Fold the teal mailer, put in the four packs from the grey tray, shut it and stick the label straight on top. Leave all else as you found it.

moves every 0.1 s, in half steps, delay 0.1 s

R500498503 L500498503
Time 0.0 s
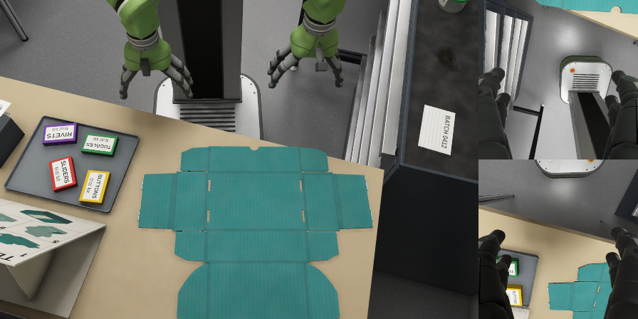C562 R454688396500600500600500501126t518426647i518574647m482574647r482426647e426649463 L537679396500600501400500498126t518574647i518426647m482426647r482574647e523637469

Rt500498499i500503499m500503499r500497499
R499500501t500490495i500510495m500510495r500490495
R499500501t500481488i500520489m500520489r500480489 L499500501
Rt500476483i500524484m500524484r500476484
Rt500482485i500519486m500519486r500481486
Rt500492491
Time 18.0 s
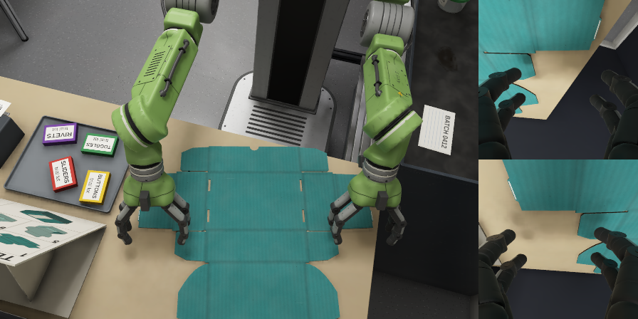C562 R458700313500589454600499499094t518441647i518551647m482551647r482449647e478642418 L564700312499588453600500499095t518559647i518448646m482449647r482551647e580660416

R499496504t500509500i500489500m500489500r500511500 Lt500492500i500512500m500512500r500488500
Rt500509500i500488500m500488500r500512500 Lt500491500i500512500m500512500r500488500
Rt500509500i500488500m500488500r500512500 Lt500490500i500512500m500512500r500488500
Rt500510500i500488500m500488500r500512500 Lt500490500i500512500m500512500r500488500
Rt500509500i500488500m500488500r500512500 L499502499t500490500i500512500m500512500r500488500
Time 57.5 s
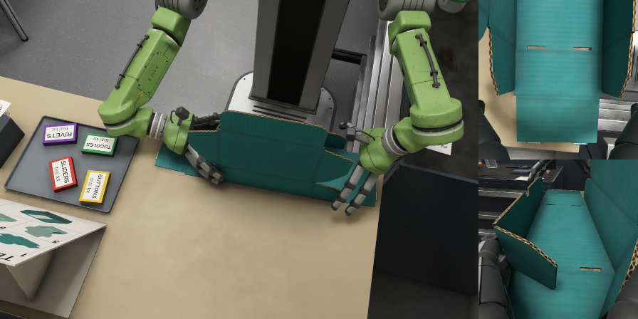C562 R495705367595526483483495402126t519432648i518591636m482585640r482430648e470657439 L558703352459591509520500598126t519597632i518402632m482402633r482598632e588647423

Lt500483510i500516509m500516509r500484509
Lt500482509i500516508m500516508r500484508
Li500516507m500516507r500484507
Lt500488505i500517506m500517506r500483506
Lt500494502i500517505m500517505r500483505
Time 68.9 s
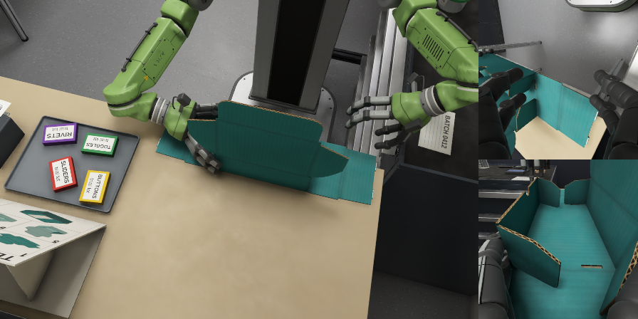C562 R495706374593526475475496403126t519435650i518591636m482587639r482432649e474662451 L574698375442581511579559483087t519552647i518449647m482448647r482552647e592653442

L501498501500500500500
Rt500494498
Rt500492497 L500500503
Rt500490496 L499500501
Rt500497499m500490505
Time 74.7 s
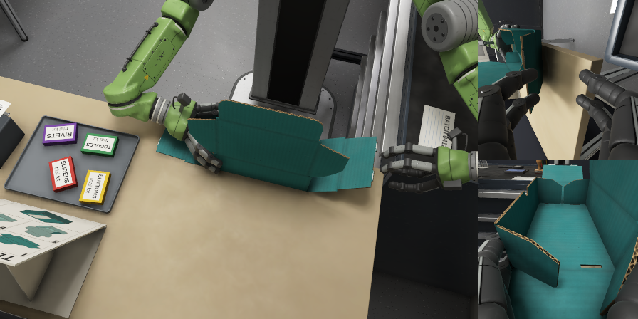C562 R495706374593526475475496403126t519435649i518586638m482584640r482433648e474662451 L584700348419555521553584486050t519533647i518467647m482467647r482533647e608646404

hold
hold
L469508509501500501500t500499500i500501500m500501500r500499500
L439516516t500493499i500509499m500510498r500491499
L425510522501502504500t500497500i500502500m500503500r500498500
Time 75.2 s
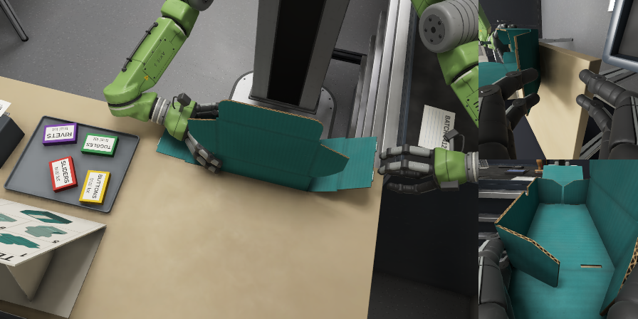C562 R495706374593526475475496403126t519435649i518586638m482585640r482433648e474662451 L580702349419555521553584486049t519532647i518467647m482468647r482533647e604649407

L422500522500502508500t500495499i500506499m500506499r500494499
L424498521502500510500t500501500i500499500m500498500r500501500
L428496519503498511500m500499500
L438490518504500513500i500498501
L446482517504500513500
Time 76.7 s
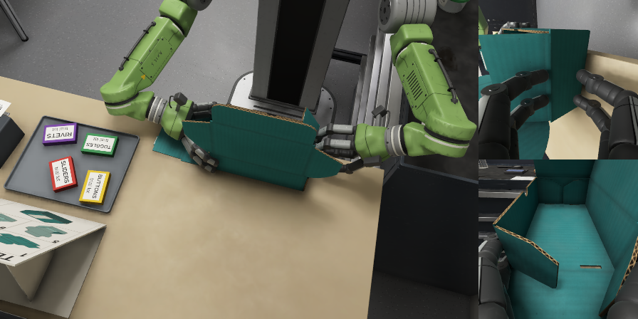C562 R493706374593526474474496404126t518434649i518585638m482584640r482432648e474662451 L546695358426565519563576482033t519529646i518480643m482480643r482529646e590654422

L477512509496500479500i500475506m500477505
Li500473506m500475505
Li500471506m500473505
L486516509i500468507m500489502
Rt500513503i500472510m500468510r500530505 Li500465507m500509499
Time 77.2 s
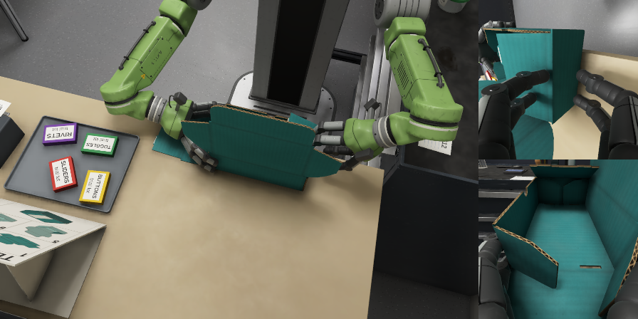C562 R492706375593526473473496404126t518434648i518585638m482584640r482431648e474662451 L545695358437576517573565479032t519529646i518482642m482459649r482529646e587653424

Rt500509502i500478509m500473510r500524505 Li500464507m500514498
Rt500506502i500482508m500477509r500520505 Li500463506m500512498
Rt500504501i500485507m500480508r500517504 Li500462506
Rt500503501i500487507m500483508r500515504 L486516509499498496500i500461505m500504499
Rt500502501i500488506m500484507r500514504 L483518509496498482500i500460505
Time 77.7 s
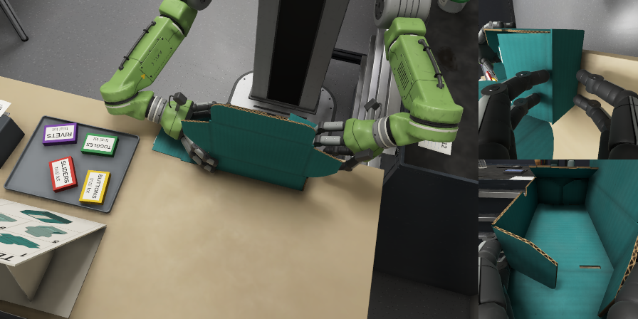C562 R492706374593526473473496404126t518432648i518585638m482583640r482430648e474662451 L545695358437576517573565479032t519529646i518481642m482469647r482529646e587653423

Ri500489506m500485507r500513504 L479520510493496470500i500459505m500503499
Rt500502501i500489506m500485507r500512504 L475522512491496463500i500459505m500504499
Rm500486506r500512503 L473528513490496462500m500504500
Rt500501500i500489505r500511503 L475534512490496462500i500457506
L476540513491496460500
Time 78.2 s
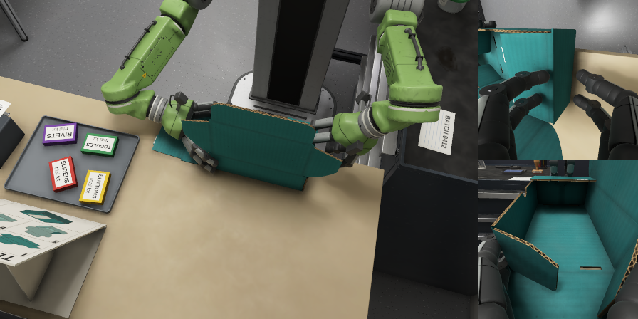C562 R493705374593526473473496404126t518431648i518587638m482585640r482430648e474662451 L544694358457589511586545475032t519529646i518482640m482472645r482529646e584652425

Ri500489506m500486507r500510503 L477546512491496460500i500454507m500500501
L479552510491496460500i500452507m500499502
L482556510493496459500
Ri500491505m500488505 L490544504488496461500t500499500i500480502m500499502
Ri500494503m500491504 L497508500490498476500i500520500e483510503
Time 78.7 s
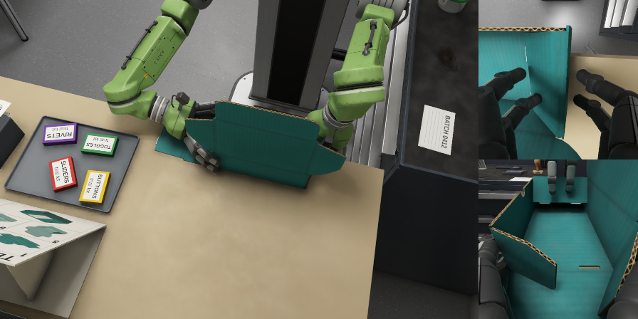C562 R494706374593526473473496404126t518429647i518585639m482583641r482428647e474662452 L540701360492600502596508473073t519530646i518441647m482470647r482529646e575653427

Li500529500
Li500523499m500502500
hold
Ri500494503m500492504e496484493 Lt500498500i500501499m500503499r500498500e501490501
Rr500513504 L506506506500498500500t500492500i500501500r500493501
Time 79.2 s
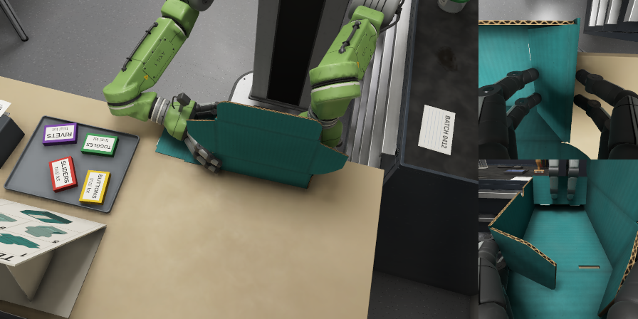C562 R494705374593526474474496403126t518430647i518586639m482583641r482428647e475663451 L540701360499600499596501473044t519529646i518469647m482470648r482529646e575654427

R501500501i500495503 L507512510500496500500t500488500m500502499r500489500
L511512508t500488500i500500501r500489500
Rt500503502 L513506501t499500500m500501500r500488500
Rr500513504 L511504500t500497498i500508498m500509498r500495498
L510504498t500489495i500521494m500521494r500485493
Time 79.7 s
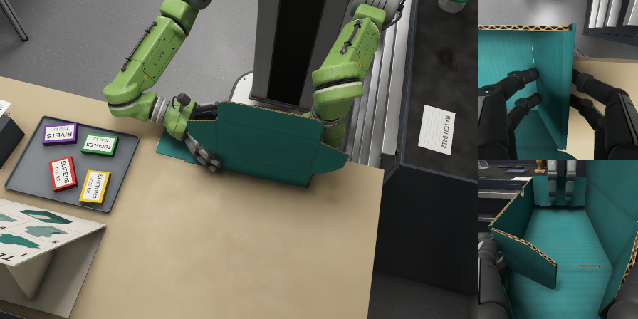C562 R495705374593526475475496403126t518430647i518586639m482584641r482428647e474661451 L542703361499600499597501475034t518518647i518468647m482470647r482518647e576654428

Rt500505501m500493503 L508504500t500480491i500532488m500532488r500476487
Ri500495503r500513504 Lt500483492i500528489m500529488r500476487
L500500500t500484493i500520492m500521491r500476488
L497500500i500516494m500517493
L499502501
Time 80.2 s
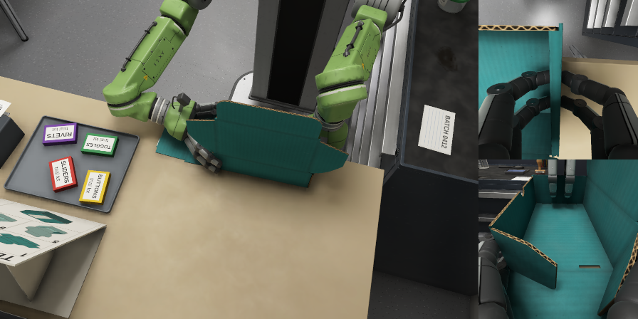C562 R494705374593526475475496403126t518430647i518587638m482584641r482429647e474661451 L544704360499600499597500475004t518508642i518488642m482488642r482508642e576654429

Lm500518492
L497502503i500517493
Lm500519492
L497504503
hold
L496506501
Ri500494503r500514504 L496508501
hold
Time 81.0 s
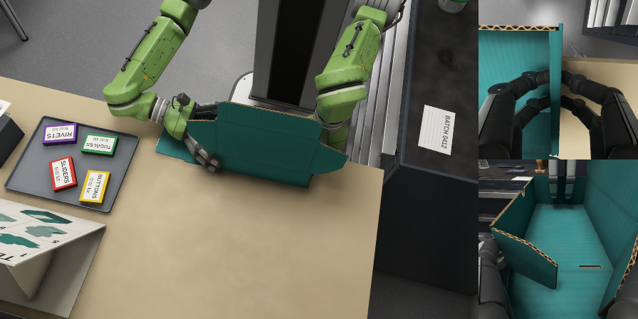C562 R494705374593526475475496403126t518431647i518588638m482585640r482429647e474661451 L544704360499600499597500475004t518507643i518487643m482488643r482507643e576654428

L497508503
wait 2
L499510504500498500500t500482490i500523489m500524488r500472483
L500512506t500481489i500524488m500526486r500471481
L500514506
L500518506
L500520506t500481489
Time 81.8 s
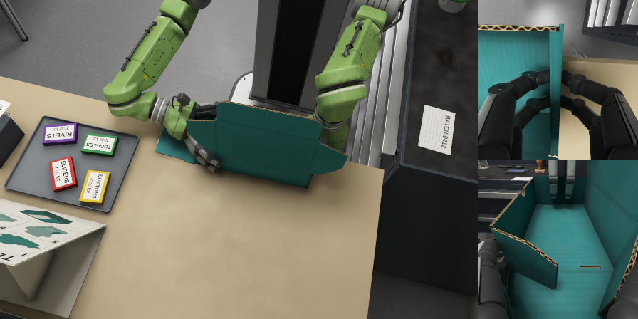C562 R494705374593526475475496403126t518431648i518587638m482585640r482429647e474661450 L544705360499600499597500476003t518507643i518488642m482488643r482507643e576654429

L500522506i500526485m500528484r500472482
L500524506
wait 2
Lt500490495i500514494m500515493r500485492
Lt501500500i500501500m500501500r500499500
Lt500501500i500499500m500499500r500501500
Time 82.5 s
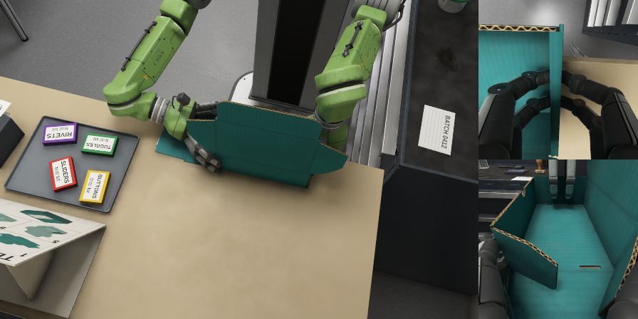C562 R494705374593526475475496403126t518431648i518587638m482585640r482429648e474661450 L544705360499600498597500475004t518507643i518488642m482488642r482507642e576655429

L500522506t500501500r500501500
Lt500501500i500499500m500499500r500501500
Lt500502500i500498500m500498500r500501500
Lt500509501i500492502m500492502r500509502
Lt500512503i500489504m500489503r500513503
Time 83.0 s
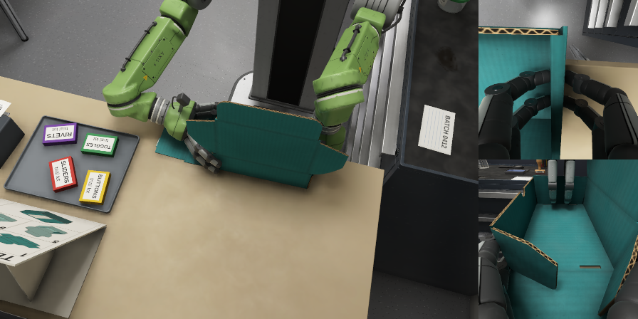C562 R494706374593526475475496403126t518431648i518587638m482585640r482429647e474661451 L544708360499600499597500476011t518511643i518484642m482485643r482511643e577656429

Lt500510503i500487504m500488504
Li500490503m500490503r500506502
L501480501i500495502
L503448500i500501500m500497501
L500424500i500504499
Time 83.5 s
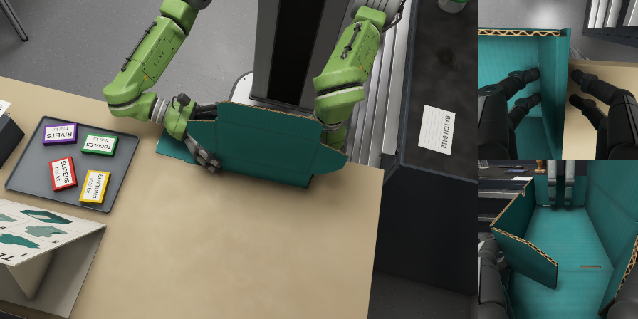C562 R494706374593526475475496403126t518431648i518587638m482585640r482429648e474661451 L544705360499600499597500476038t518523646i518469648m482469648r482523647e577655429

L500416500i500505499m500503499
L510432498i500505499m500506499
L531466494m500507499
L534490494i500504500
L518496496t500497499i500505499m500505499r500495499
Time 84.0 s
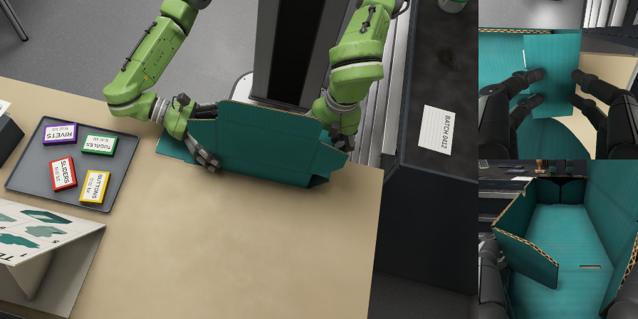C562 R494706374593526475475496403126t518432648i518587638m482585640r482430648e474661451 L548689360499600499597500476032t518523647i518475646m482474647r482523647e577647428

Lt500501500i500502500m500502500r500499500
Lt500501500r500501500
hold
L503498500494498506500t500506500i500494500m500493500r500507500
L508496494486498520500m500492500
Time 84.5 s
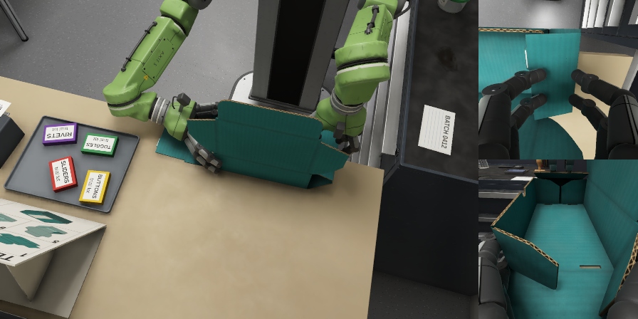C562 R494706374593526475475496403126t518432648i518587638m482585640r482430648e474661451 L549689359499600499597501476030t518523646i518477646m482477647r482523647e577646427

L513494490480496528500i500494500m500494500r500505500
L513494490478496528500m500498500
L511494489478496528500
L511494489478496531500
Re500498500 L510498490478494531500e520538539
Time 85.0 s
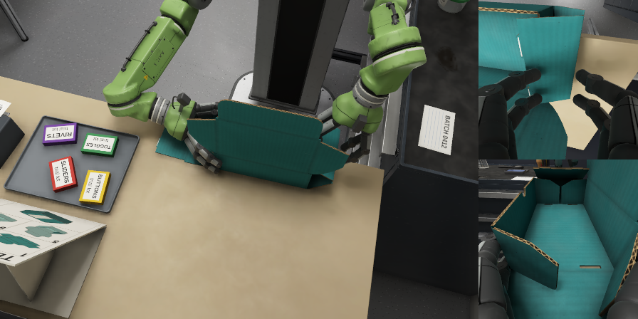C562 R494706374593526475475496403126t518432648i518587638m482585640r482430648e474661451 L550687355474594480595521477042t518529646i518471646m482471647r482529647e584654436

L511502491480492531500
L511504491483490531500
L511508491483488531500
L513510493485486533500
L513508493486486534500
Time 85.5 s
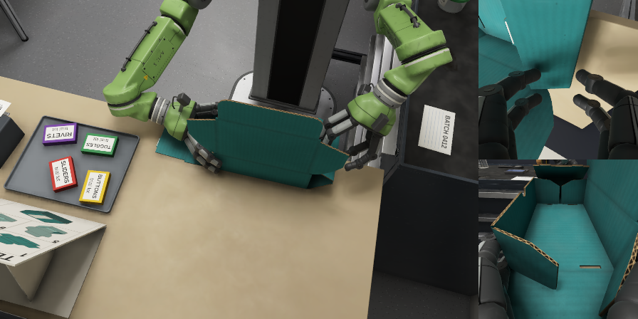C562 R494706374593526474475496403126t518432648i518587638m482585640r482430648e474660451 L552688352451578461587545480042t518529646i518471646m482471647r482529647e588662447

L511510494485488533500
L511512494485486533500
L511512494488486533500
L507512496488486533500
L499516499489486534500
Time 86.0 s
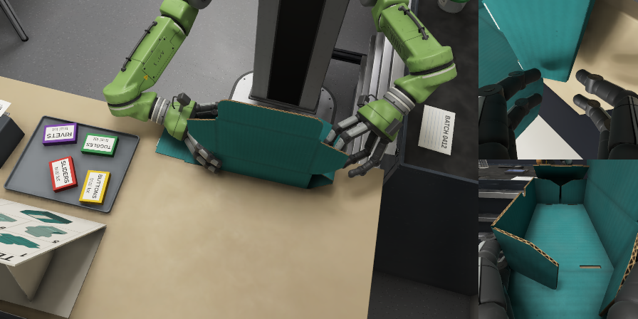C562 R494706374593526474475496403126t518432648i518587638m482585640r482430648e474660451 L555691349436555446572567483042t518529646i518471646m482471647r482529647e588667457

L490522504493486535500
L482522507496488530500
L475518509497490523500
L469512509497492514500
L465504510497496503500i500501500
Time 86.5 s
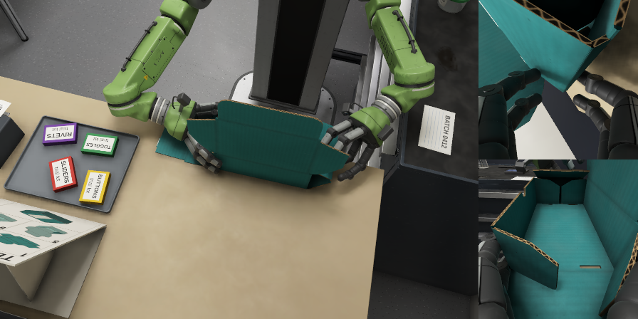C562 R494706374593526474475496403126t518432648i518587638m482585640r482430648e474660451 L549695350431533436553584487043t518529646i518470646m482471647r482529647e588670466

L468500510496500490500
L476498507493500476500
L485496507493500468500
R501498501500500500500 L501498501500500500500
hold
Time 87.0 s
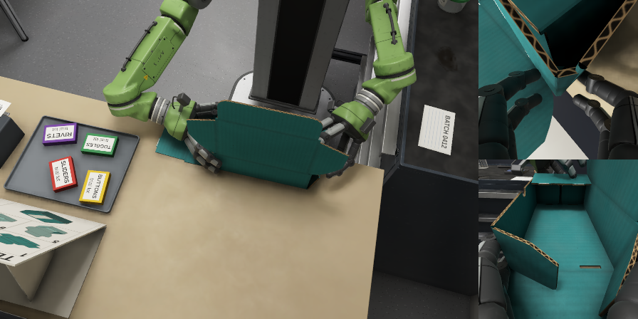C562 R494705374593526474475496403126t518432648i518587638m482585640r482430648e474660451 L544695351437541434565574483044t518530647i518471646m482471647r482529647e590669469

L504500499t500498500
hold
hold
L500498503
L496498501499500493500
L493498501497502486500
